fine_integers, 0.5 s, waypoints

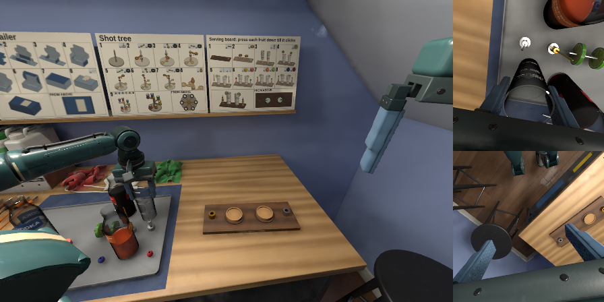R 337 -101 406, 0 0 -100, 0 100 0, 110. L 373 479 111, 0 0 -100, -55 84 0, 57. Base. Head 26 29. Camera 111 40 511, 79 38 -48, 43 -90 0
33746,-10086,40597,12,31415,34,11000,37263,47872,11065,-8987,30081,-11,5677,0,0,0,4497,4992

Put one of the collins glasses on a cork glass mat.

33746,-10090,40599,11,31415,35,11000,37250,47896,14000,-8990,30074,-13,4607,3,-4,0,4494,4992
